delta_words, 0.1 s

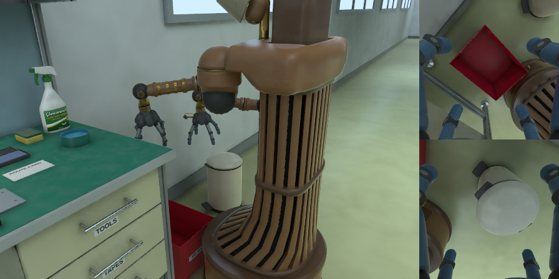R -53 753 1944, 10 99 5, 85 -11 51, 195, tips 0 -110 179, 110 0 179, 0 110 179, -110 0 179. L -326 630 1600, 8 98 16, 56 -18 81, 156, tips 0 88 179, 87 0 179, 0 -87 179, -88 0 179. Camera 1307, -1 37 93, 100 2 0

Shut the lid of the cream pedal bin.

done
